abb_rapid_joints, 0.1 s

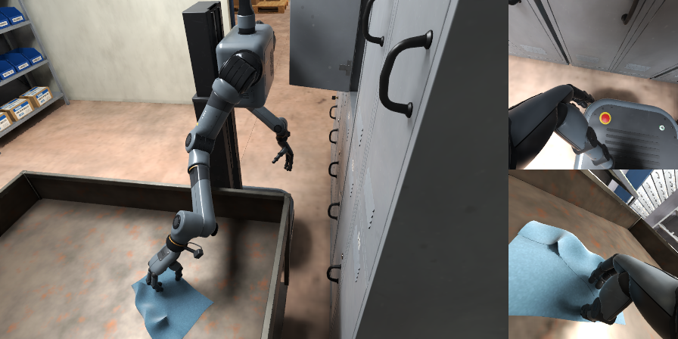R joints -35 9 55 86 -5 -68 83, -101 -697 613, -1 -2 -100, -76 -65 2, 41, tips 16 16 123, 26 74 125, 6 73 124, -13 40 66. L joints -42 16 -21 98 23 -44 45, 154 178 442, -32 -65 -69, -65 -38 66, 96, tips 17 13 122, 29 -106 123, 6 -107 125, -18 -107 121. Torso joints 561. Camera 328 -1198 1501, -18 77 -62, 98 19 -6
T_ROB_R: MoveAbsJ [-35.0,8.7,55.3,86.2,-4.6,-68.1,83.4], vmax, fine, tool0;
T_ROB_R: g_MoveTo 41.3;
T_ROB_R: Set_thumb [16.3,16.0,123.4];
T_ROB_R: Set_index [26.0,74.4,124.7];
T_ROB_R: Set_middle [5.6,73.1,124.4];
T_ROB_R: Set_ring [-13.1,40.4,66.4];
T_ROB_L: MoveAbsJ [-42.2,15.9,-21.0,98.5,23.3,-43.9,44.5], vmax, fine, tool0;
T_ROB_L: g_MoveTo 96.0;
T_ROB_L: Set_thumb [17.1,12.6,122.0];
T_ROB_L: Set_index [29.1,-106.2,123.4];
T_ROB_L: Set_middle [5.6,-107.0,124.6];
T_ROB_L: Set_ring [-18.0,-107.0,121.0];
Set_torso [561.0];

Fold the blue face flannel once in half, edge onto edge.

T_ROB_R: MoveAbsJ [-35.1,9.4,55.5,84.6,-4.3,-67.2,83.1], vmax, fine, tool0;
T_ROB_R: g_MoveTo 55.8;
T_ROB_R: Set_thumb [17.3,7.0,122.4];
T_ROB_R: Set_index [27.0,84.4,123.7];
T_ROB_R: Set_middle [5.6,83.1,124.4];
T_ROB_R: Set_ring [-13.3,40.2,66.2];
T_ROB_L: MoveAbsJ [-42.3,15.9,-21.0,98.6,23.2,-44.0,44.6], vmax, fine, tool0;
